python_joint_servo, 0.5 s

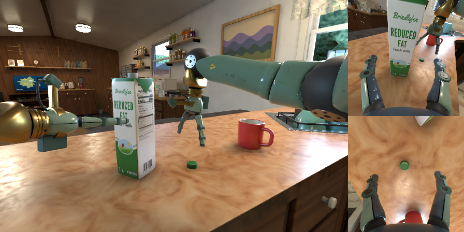R joints 57 49 -42 79 -112 100 -161, 452 -297 1004, 4 9 -100, 100 -2 4, 83, tips 0 -49 97, 0 49 97. L joints 44 22 -55 104 -137 26 -81, 445 -98 1067, 52 -84 -15, -84 -54 8, 83, tips 0 50 96, 0 -49 97. Torso joints 455. Camera 113 -49 1138, 84 -50 -20, -51 -86 0
right.servo_j([1.003, 0.858, -0.728, 1.384, -1.959, 1.747, -2.809])
right.gripper.move(0.083)
right.move_thumb(0.000, -0.049, 0.097)
right.move_index(0.000, 0.049, 0.097)
left.servo_j([0.767, 0.391, -0.965, 1.813, -2.398, 0.458, -1.409])
left.gripper.move(0.083)
left.move_thumb(0.000, 0.050, 0.096)
left.move_index(0.000, -0.049, 0.097)
torso.move(0.455)

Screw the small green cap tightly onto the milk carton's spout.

right.servo_j([1.054, 0.849, -0.846, 1.346, -1.994, 1.744, -2.849])
left.servo_j([0.727, 0.352, -0.954, 1.783, -2.520, 0.478, -1.420])
